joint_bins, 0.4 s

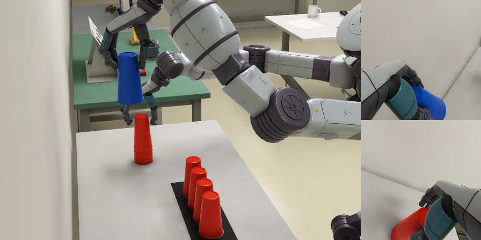R joints 124 37 -80 82 -121 72 -131, 960 -172 180, 0 0 -100, 100 -3 0, 73, tips 22 11 153, 30 104 155, 6 104 154. L joints 138 33 -48 63 63 -101 13, 909 301 558, 0 0 -100, -99 14 0, 51, tips 21 -20 153, 30 -91 154, 6 -91 154. Torso joints 271. Base. Camera 657 1653 964, 7 -92 -39, -100 -7 -2

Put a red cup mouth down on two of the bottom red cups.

126 128 127 128 127 126 129 91 128 136 128 128 117 128 128 117 128 128 128 128 128 128 128 128 77 128 128 128 128 128 128 128 128 128 128 128 128 128
